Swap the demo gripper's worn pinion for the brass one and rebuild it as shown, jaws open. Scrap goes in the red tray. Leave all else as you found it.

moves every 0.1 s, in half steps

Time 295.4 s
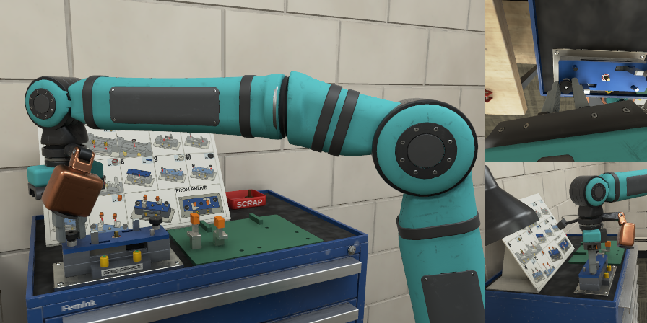C510 R425566420500600500578500562023

R502496498500618500500
R502496498500624500500
R502496498500626500500
R502496498500626500500
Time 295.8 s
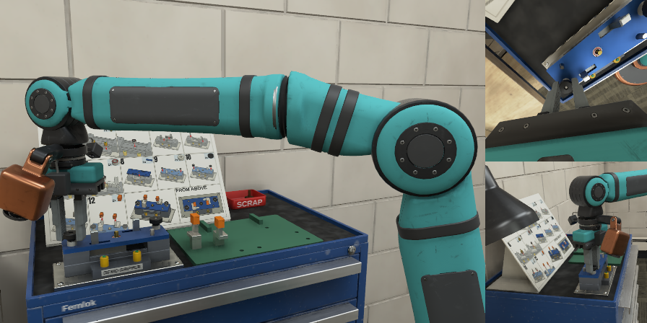C510 R425566420500600500600500492023

R502496498500626500500
R502496498500626500500
R502496498502628500500
R502496498500628500500
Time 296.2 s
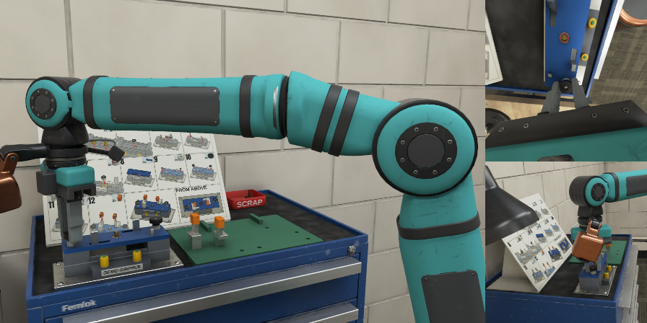C510 R425566420500600500565500424023

R502496498500626500500
R502496498502626500500
R502496500502626500500
R502496500502626500500
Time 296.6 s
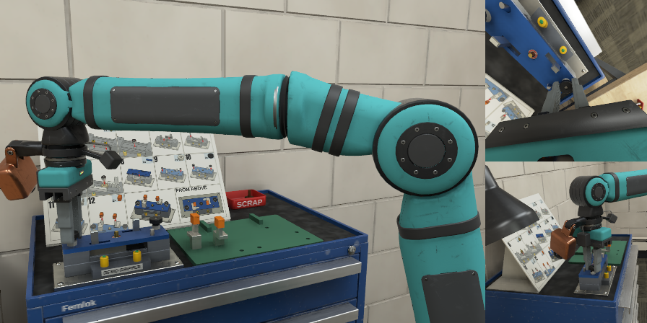C510 R425566420500600500492500400023

R502496500502626500500
R502496500502626500500
R502496500502628500500
R502496500502626500500
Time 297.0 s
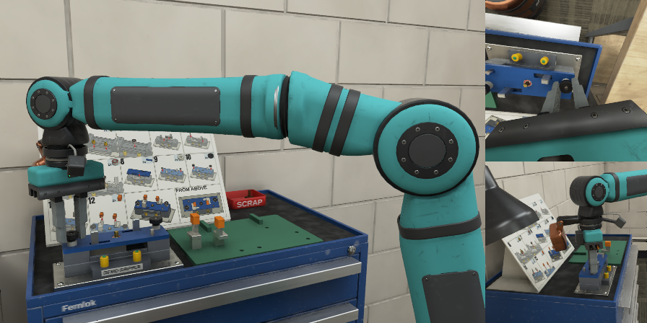C510 R425566420500600500424500435023

R502496500500626500500
R502496500500626498500
R502496500500626498500
R502496500500626498500
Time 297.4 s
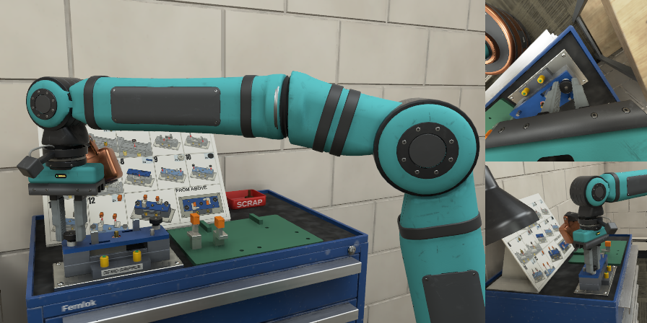C510 R425566420500600500400500509023

R502496500500626498500
R502496500500626498500
R502496500500624500500
R504496501500624500500
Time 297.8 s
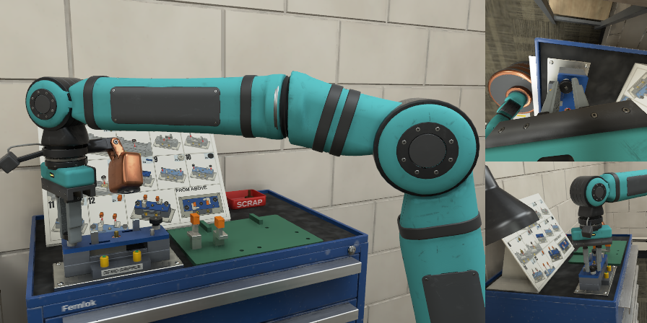C510 R425566420500600500436500577023

R504496501500624500500
R504496501500618500500
R504496501500582500500
R504496501500540500500
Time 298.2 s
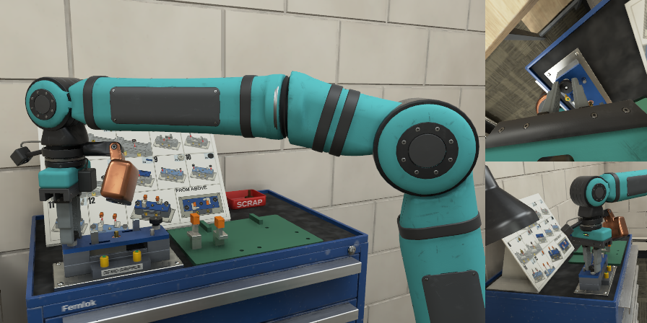C510 R425566420500600500501500600023

hold
R504496499500502500500
hold
hold
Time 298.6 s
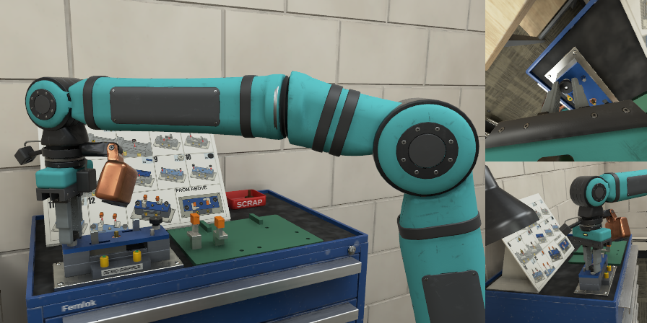C510 R425566420500600500506500600023

R504496499500500500515
R504496501500498500510
hold
R502498500
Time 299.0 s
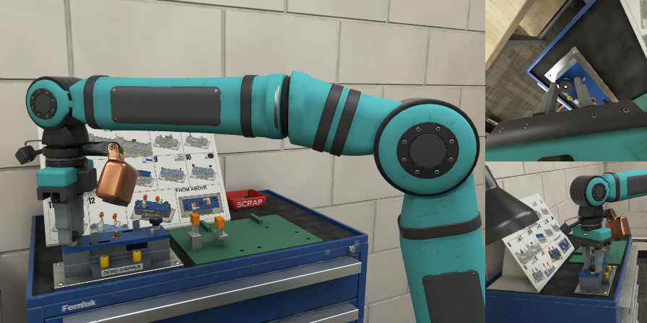C510 R425566420500600500506500600033

hold
hold
hold
R502498498500458500500
R502498498500414500500
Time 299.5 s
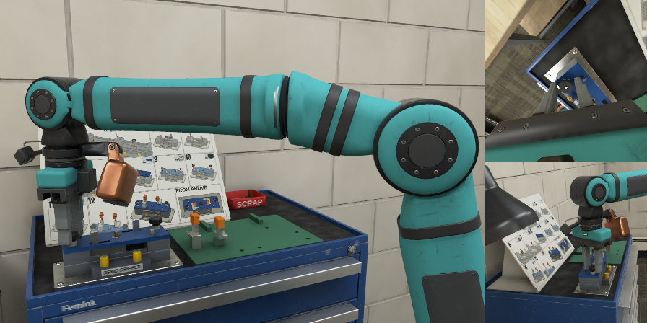C510 R425566420500600500500500600033

R502496498500382500500
R504496501500376500500
R504496501500374500500
R504498501500374500500
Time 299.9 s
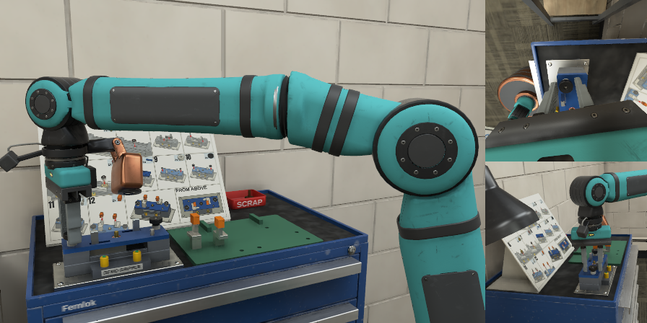C510 R425566420500600500432500573033

R502498498500374500500
R502496498500374500500
R502496498500374500500
R504496501500376502500
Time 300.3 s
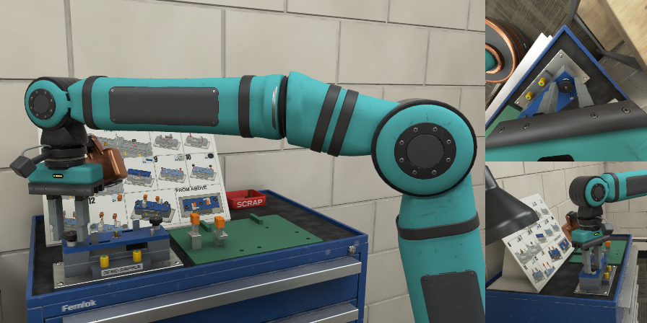C510 R425566420501600500400501503033

R504498501500376502500
R504498501500376502500
R502498498500374500500
R502496498500374500500
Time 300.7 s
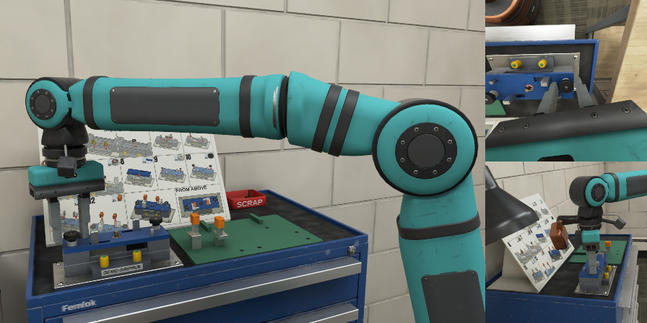C510 R425566420500600500427500431033

R502496498500374500500
R504496501500374502500
R504498501500376502500
R504498501500376502500
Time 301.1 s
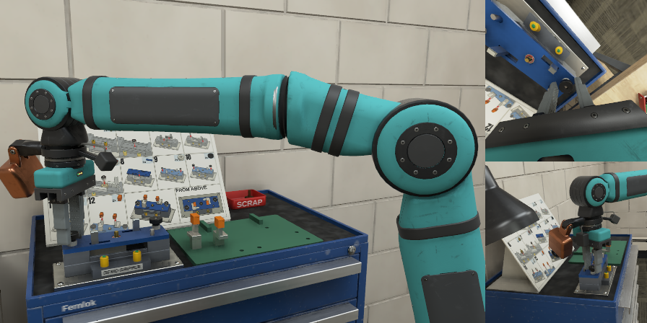C510 R425566420500600500497500400033

R502496500500376500500
R502496498500382500500
R502496498500418500500
R504498499498460500500
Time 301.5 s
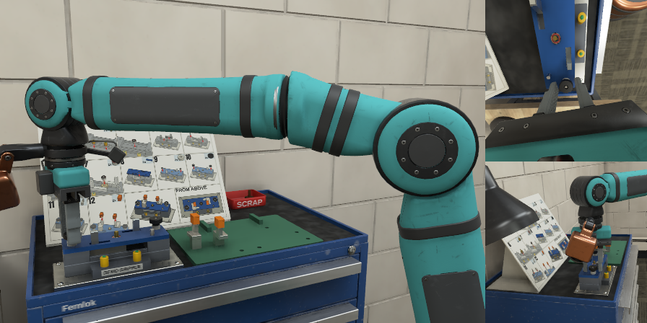C510 R425566420500600501563500422033

hold
R502498500
R502496500500500500500
hold
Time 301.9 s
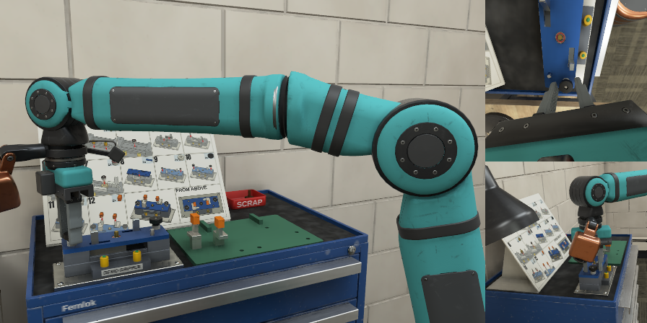C510 R425566420500600500567500425033

hold
R502498500500500500494
hold
R502498498500500500494
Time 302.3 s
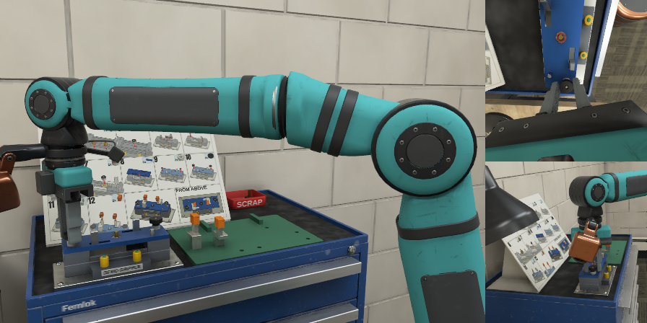C510 R425566420501600500567499426024

R504496499
R502496500500500502494
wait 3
R502496500502546500500
R502496500502592500500
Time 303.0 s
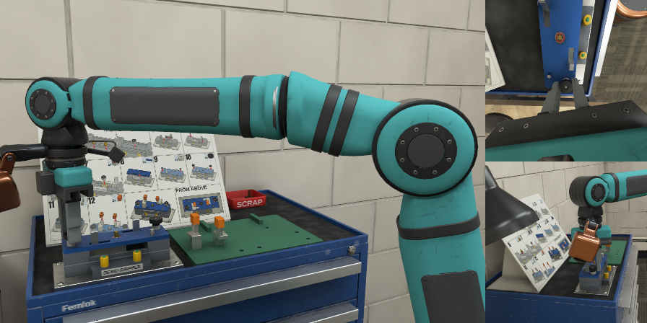C510 R425566420500600500562500421023

R502496500502624500500
R502496500502630500500
R502496500500630500500
R502496500500630500500
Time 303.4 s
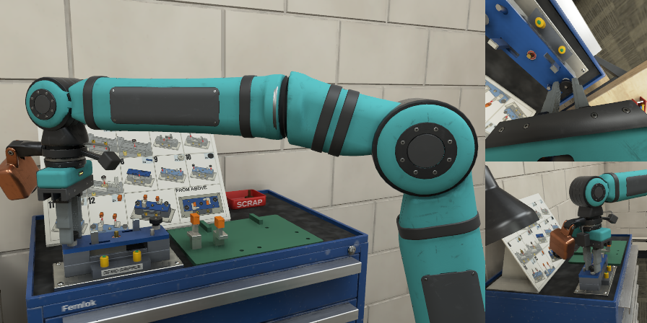C510 R425566420500600500488500401023

R502496500500630500500
R502496498500632500500
R502496498500632500500
R502496498500630500500
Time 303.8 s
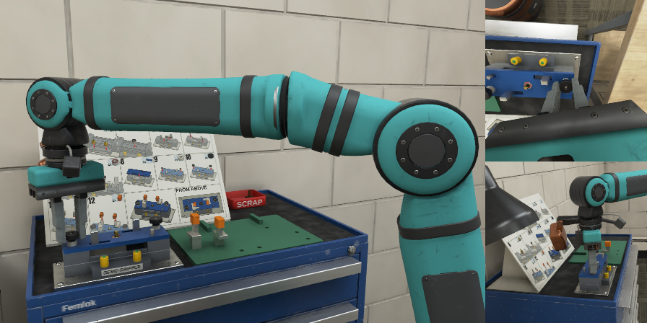C510 R425566420500600500419500441023

R502496498500630500500
R502496498500630500500
R502496498500630500500
R502496498500630498500
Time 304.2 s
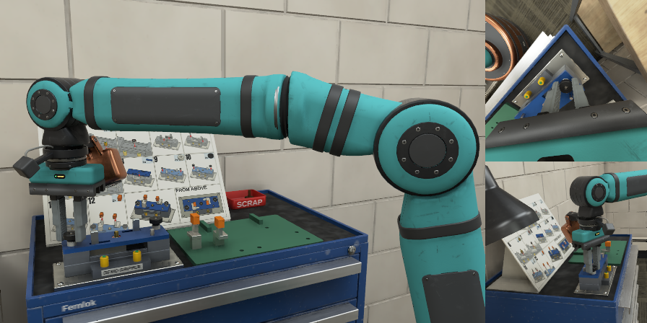C510 R425566420500600500402500519023

R502496498500632498500
R502496498500632500500
R502496498500632500500
R502496500500624500500
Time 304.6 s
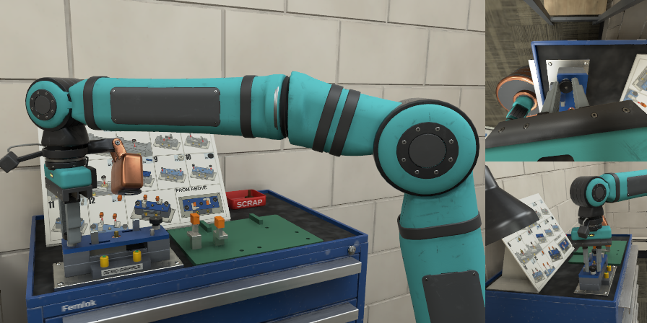C510 R425566420500600500446500584023

R502496500498586500500
R502496500498544500500
hold
hold
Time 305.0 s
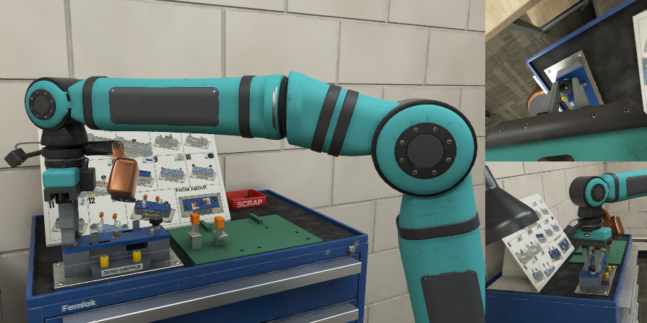C510 R425566420500600500480500598024

hold
R504496499500502500515
R504496499500502500506
hold
